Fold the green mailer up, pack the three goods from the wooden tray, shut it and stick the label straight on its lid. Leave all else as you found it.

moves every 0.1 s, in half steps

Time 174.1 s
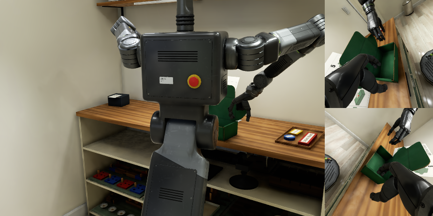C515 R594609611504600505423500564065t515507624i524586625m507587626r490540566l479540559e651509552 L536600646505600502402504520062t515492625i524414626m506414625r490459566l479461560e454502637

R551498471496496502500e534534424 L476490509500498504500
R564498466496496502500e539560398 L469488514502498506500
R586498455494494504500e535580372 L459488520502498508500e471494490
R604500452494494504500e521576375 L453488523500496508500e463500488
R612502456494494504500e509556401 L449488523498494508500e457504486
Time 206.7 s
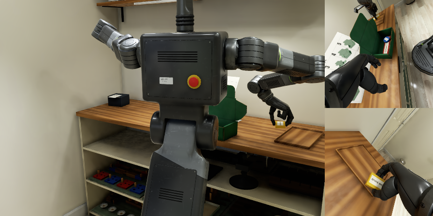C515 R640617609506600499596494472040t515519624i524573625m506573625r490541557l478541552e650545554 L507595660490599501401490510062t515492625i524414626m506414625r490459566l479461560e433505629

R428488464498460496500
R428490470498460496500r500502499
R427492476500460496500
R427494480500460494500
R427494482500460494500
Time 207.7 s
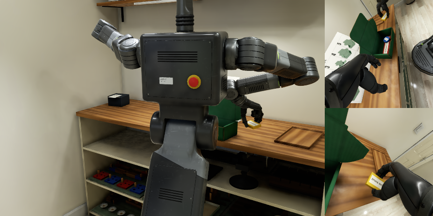C515 R605613601515599506591483537039t515519624i523573625m506573625r490543556l478542551e644548563 L507595660490599501401490510062t515492625i524414626m506414625r490459566l479461560e433505629

R404492541504462494500e442508575
R402490547504462494500e436500578
R405488557504464496500e434494572
R413490565502470498500e437492561
R418494575500474500500
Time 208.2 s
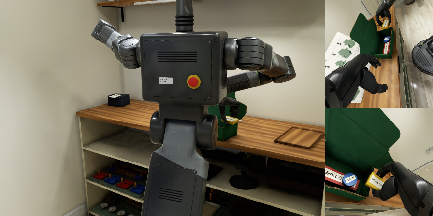C515 R581611615517598513575478563039t515519624i523573625m506573625r490543556l478542551e628549580 L507595660490599501401490510062t515492625i524414626m506414625r490459566l479461560e433505629

R420500578500478502500
R422504580498484504500e434500544
R424510582498488504500e430500542
R424512584496494506500e426504538
R424512582494498506500e424508532
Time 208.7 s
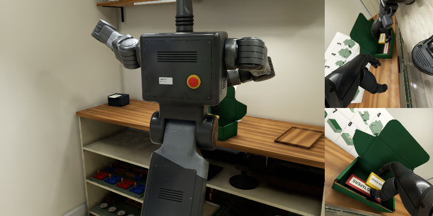C515 R559614638513598512567482573039t515519624i523573625m506573625r490543556l478542551e611549592 L507595660490599501401490510062t515492625i524414626m506414625r490459566l479461560e433505629

R447508555496498506500
R477502523
hold
R504498496
Rt500519496
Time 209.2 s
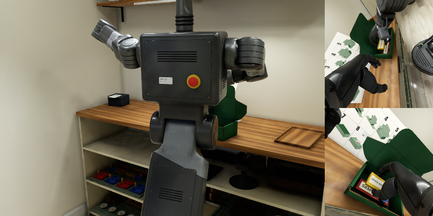C515 R554615643511599511566485573039t515519624i523573625m506573625r490543556l478542551e604550594 L507595660490599501401490510062t515492625i524414626m506414625r490459566l479461560e433504629

R502510500496500504500
R504540504489500511500
R508564506483500517500
R508562506485500515500
R506546502491500511500e498518494
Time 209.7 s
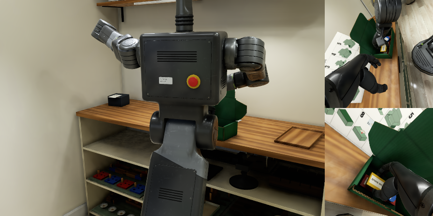C515 R554626644501600501567499574039t515519624i523573625m506573626r490543556l478542551e605555592 L507595660490599501401490510062t515492625i524414626m506414625r490459566l479461560e433505629

R502530498
R500518496
R500508498
hold
hold
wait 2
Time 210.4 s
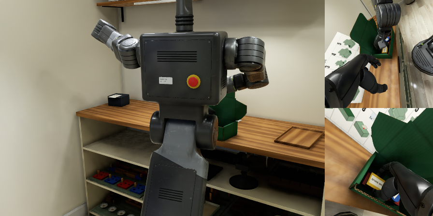C515 R554630644500600500567500574039t515519624i523573625m506573626r490543556l478542551e605557591 L507595660490599501401490510062t515492625i524414626m506414625r490459566l479461560e433505629

R502498496
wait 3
R502496498t501512498i500494499m500494498
R502494498t500502500i500499500m500499500
Rt500499500i500501500m500501500
Rt500499500i500502500m500502500
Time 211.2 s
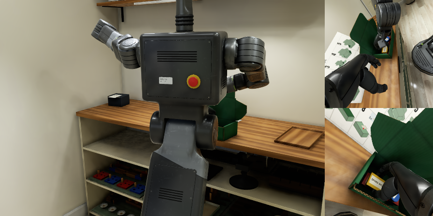C515 R554630644500600500567500574043t515517625i524574625m506574626r490543556l478542551e605557591 L507595660490599501401490510062t515492625i524414626m506414625r490459566l479461560e433505629

Rt500499500i500502500m500502500
Rt500498500i500503500m500502500
Rt500493500i500507500m500508500r500499502l500499502
Rt500494500r500497504l501498503
Rt500496500r500498506l501498506
